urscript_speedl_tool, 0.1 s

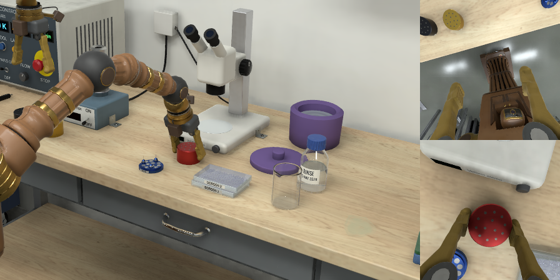R -35 803 1764, 19 94 29, 85 -1 -53, 66. L -440 557 1732, 0 100 0, 85 0 -53, 100. Camera 834, 1 40 92, 100 -3 0

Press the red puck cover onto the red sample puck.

speedl(in_tool([0.000, 0.000, 0.000, 0.00, 0.00, 0.00]), a=5) # right
rq_move(26) # right
speedl(in_tool([0.000, 0.000, 0.000, 0.00, 0.00, 0.00]), a=5) # left
rq_move(0) # left
